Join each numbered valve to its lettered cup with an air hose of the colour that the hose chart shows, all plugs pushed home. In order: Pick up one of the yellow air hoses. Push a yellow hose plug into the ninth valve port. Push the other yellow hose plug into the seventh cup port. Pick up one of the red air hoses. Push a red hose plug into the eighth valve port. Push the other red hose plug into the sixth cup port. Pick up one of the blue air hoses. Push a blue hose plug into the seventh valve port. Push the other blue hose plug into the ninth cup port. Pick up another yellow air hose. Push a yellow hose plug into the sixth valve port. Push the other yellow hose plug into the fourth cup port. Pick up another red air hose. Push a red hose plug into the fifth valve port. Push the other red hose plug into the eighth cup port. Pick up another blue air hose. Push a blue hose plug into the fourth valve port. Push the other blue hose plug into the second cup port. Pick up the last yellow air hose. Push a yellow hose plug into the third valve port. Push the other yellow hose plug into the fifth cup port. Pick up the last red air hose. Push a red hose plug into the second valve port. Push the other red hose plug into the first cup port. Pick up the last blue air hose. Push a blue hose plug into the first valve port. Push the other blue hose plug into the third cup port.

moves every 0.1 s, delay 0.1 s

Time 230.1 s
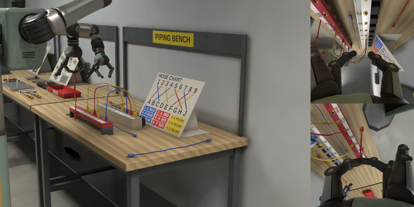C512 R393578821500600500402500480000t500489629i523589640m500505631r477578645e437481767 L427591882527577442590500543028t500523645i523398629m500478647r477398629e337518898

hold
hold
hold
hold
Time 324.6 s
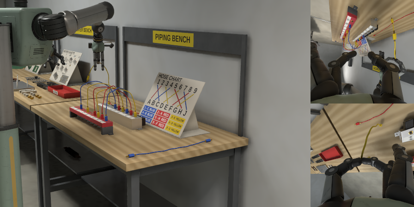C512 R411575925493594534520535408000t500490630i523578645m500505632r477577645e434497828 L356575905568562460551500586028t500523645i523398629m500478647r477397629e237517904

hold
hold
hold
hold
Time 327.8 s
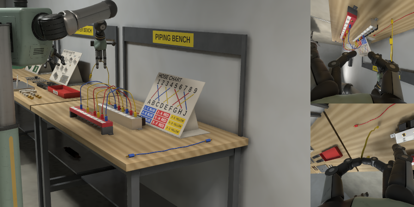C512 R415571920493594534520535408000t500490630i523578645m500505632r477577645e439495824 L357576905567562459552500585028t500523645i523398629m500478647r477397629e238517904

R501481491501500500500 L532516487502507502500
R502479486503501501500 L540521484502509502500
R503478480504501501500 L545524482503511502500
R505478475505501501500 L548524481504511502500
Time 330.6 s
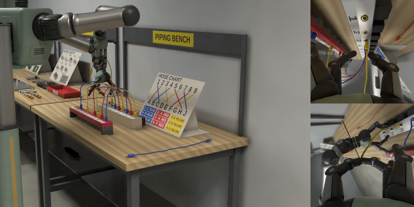C512 R423559869492575566509567426000t500490630i523578645m500505632r477577645e469502759 L428616879527577442591500542028t500523645i523398629m500478647r477397629e339527912

hold
hold
hold
hold
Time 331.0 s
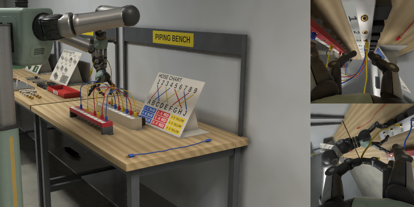C512 R423559869492575566509567426000t500490630i523578645m500505632r477577645e469502759 L429616879527577442591500542028t500523645i523398629m500478647r477397629e338527912

R497499501 L497499501
hold
hold
hold
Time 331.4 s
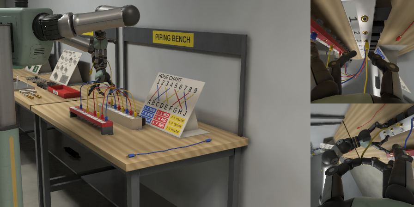C512 R423559869492575566509567426000t500490630i523578645m500505632r477577645e469502759 L428616879527577442591500542028t500523645i523398629m500478647r477397629e338527912

R498499499501500500500 L500502498500496500500
L502506496500492500500
L504510493500488501500
L506512492499486501500
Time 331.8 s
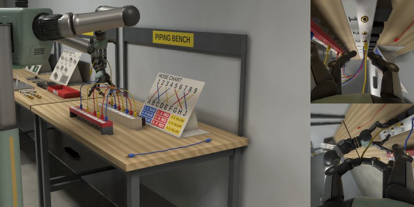C512 R423559869492574567509567427000t500490630i523578645m500505632r477577645e469503759 L429617879530577443588500547028t500523645i523398629m500478647r477397629e337529912

L508511491499486500500
L507510492500488500500
L506509491500493500500
L506507491t500499500m500502500
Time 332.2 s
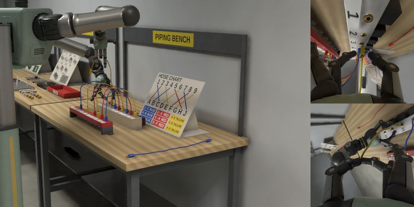C512 R423559869492574567509567427000t500490630i523578645m500505632r477577645e469503759 L433623875540577450576502565028t500523645i523398629m500478647r477397629e334537912

L505505492t500496500m500505500
L504504494
Lt500496500m500505500
Lt500496500m500505500
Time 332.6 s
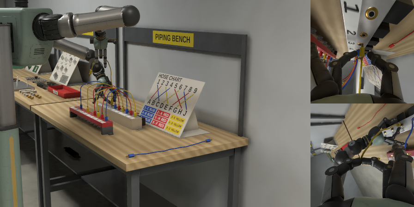C512 R423559869492574567509567427000t500490630i523578645m500505632r477577645e469503759 L436626872541577451576502565022t500521645i523398629m500482647r477397629e336538910

R498499500 Lt500496500m500505500
Lt500496500m500505500
Lt500496500m500505500
Lt500496500m500502500
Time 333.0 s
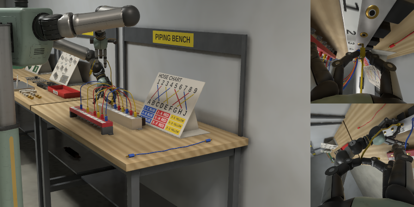C512 R423559869492574567509567427000t500490630i523578645m500505632r477577645e469503759 L436626872541577451576502565012t500517645i523398629m500487647r477397629e336538910

Lt500492497i500502502m500514494r500502502
Lt500483492i500504504m500528484r500506505
Lt500475486i500506505m500538474r500506505
Lt500476487i500506505m500536476r500506505
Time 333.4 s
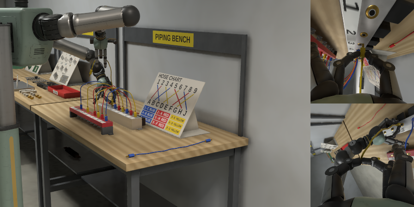C512 R423559869492574567509567427000t500490630i523578645m500505632r477577645e469503759 L436626872541577451576502565008t500514645i523399631m500489646r477399631e336538910

R498498499 L498496499t500476487i500506505m500537476r500506505
Re499495500 L498494499500502500500i500507505r500507505
R498497498 L499494498500506500500i500507505r500507505
R498496497 L499495497501510499500i500506504r500507504
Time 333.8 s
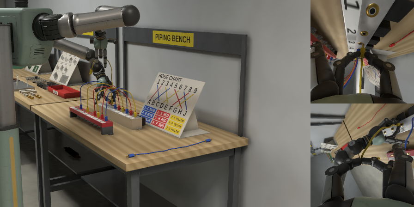C512 R423558869492574567509567427000t500490630i523578645m500505632r477577645e469502759 L436625872540577450576502564006t500513644i523406637m500490646r477407637e336538910

R499495496 L499496496501513499500i500506504r500506504
R499496496 L499499494500514499500r500505503
R499497497 L499499495500512499500r500505502
R498497498 L499499497501509500500i500501500r500502501
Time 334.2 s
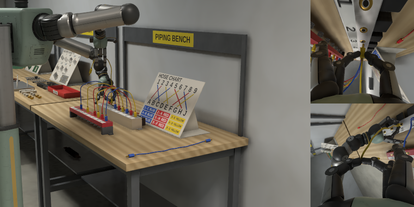C512 R423557867492574567509567427000t500490630i523578645m500505632r477577645e469501757 L436624870532576444587500550006t500513644i523414642m500490646r477414642e343535907

Lr500503501
L498499500500501500500i500501500r500504502
Li500503502
Li500504502r500503501
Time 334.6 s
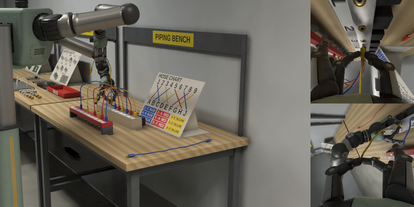C512 R423556867492574567509567427000t500490630i523578645m500505632r477577645e469500757 L436624869527577442591500542006t500513644i523416642m500490646r477420644e346533905

hold
hold
hold
Li500502501
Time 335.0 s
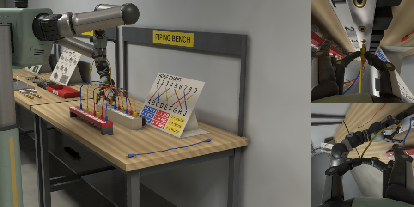C512 R423556867492574567509567427000t500490630i523578645m500505632r477577645e469500757 L436624870527577442591500542006t500513644i523420644m500490646r477422645e346533905

hold
hold
R498501500 L499501499499500501500
R498503500 L500504499499500503500
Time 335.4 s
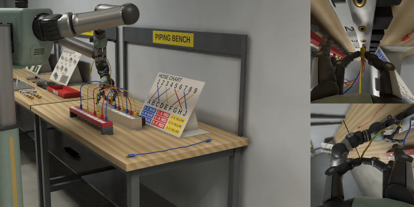C512 R423556867492574567509567427000t500490630i523578645m500505632r477577645e469500757 L436624869527577442591500542006t500513644i523421645m500490646r477422645e346533905

R499504500 L500506499
R499505499 L499507499
R498506499 L497508500
R497506500 L497508500
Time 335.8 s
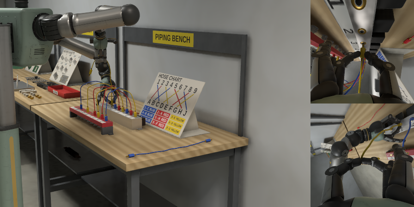C512 R423559867492574567509567427000t500490630i523578645m500505632r477577645e469502757 L436626869525577441591503542006t500513644i523421645m500490646r477422645e349534903

R498507500 L497510499
R499507500 L497512499
R500505500 L497512499
R499503500 L496514499
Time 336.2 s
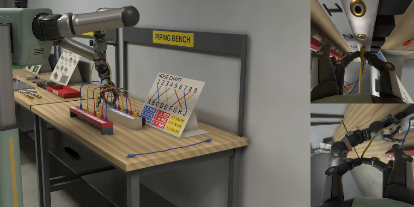C512 R422562867492574567509567427000t500490630i523578645m500505632r477577645e469503757 L436629869525577441591502542006t500513643i523421645m500489646r477422645e349536902

L497513499
hold
L497507499
L497504499t500483492m500528485
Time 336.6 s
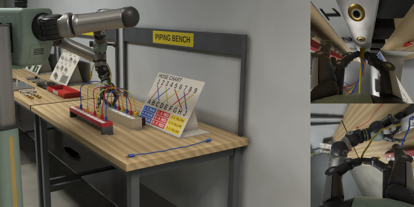C512 R422563867492574567509567427000t500490630i523578645m500505632r477577645e469504757 L436630869526576441591502542006t500513643i523421645m500489646r477422645e349537901

L498502499t500495498m500509497
L498500499t500499500m500501500
Lm500501500
Lt500499500
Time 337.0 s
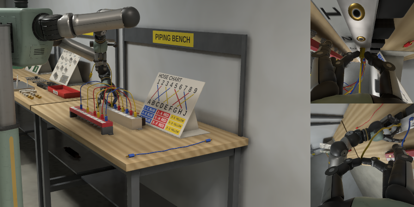C512 R423563867492574567509567427000t500490630i523578645m500505632r477577645e469504757 L436630870525577441591503542009t500514644i523421645m500488647r477422645e349536902

hold
Lt500498499m500503499
Lm500504499
R499499500
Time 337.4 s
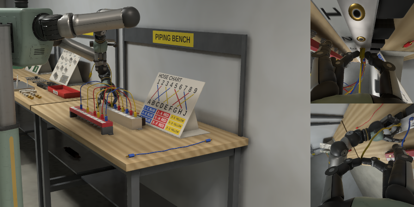C512 R423563867492574567509567427000t500490630i523578645m500505632r477577645e469504757 L436630870525577441590503542010t500514644i523421645m500487647r477422645e349536902

Lt500497499m500504499
Lm500505499
Lt500496498m500505498
hold
